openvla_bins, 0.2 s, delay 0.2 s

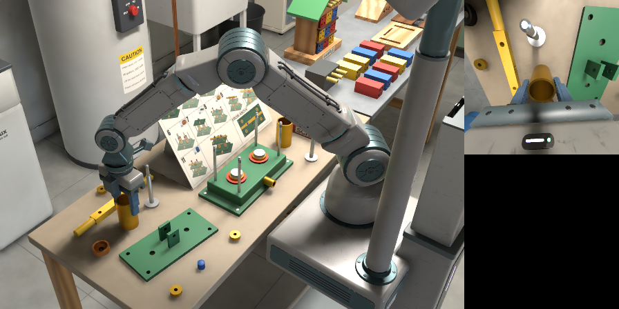R -267 129 1300, 0 79 62, 80 37 -47, 50. Base. Camera 965, 0 -79 -61

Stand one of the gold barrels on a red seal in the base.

129 106 111 128 128 128 103 128 128 128
